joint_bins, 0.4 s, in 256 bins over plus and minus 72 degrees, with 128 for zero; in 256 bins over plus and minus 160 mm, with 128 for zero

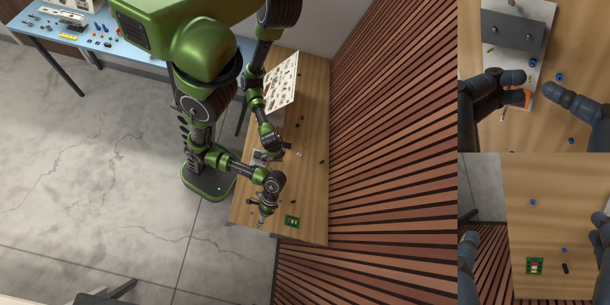R joints -1 -12 121 -36 -91 -119, 405 -278 169, 0 0 -100, -41 91 0, 126, tips 0 -74 146, 12 72 147, -12 73 147. L joints -47 -11 105 -34 -80 -110, 346 13 74, -5 -2 -100, 94 35 -6, 16, tips 0 17 130, 12 -16 130, -12 -16 130. Torso joints 768. Base. Camera 254 -494 1069, -11 39 -91, 86 50 11

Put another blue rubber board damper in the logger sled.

128 127 122 128 134 132 218 128 138 128 128 118 128 128 117 128 130 127 129 131 128 137 32 128 128 128 128 128 128 128 128 128 128 128 128 128
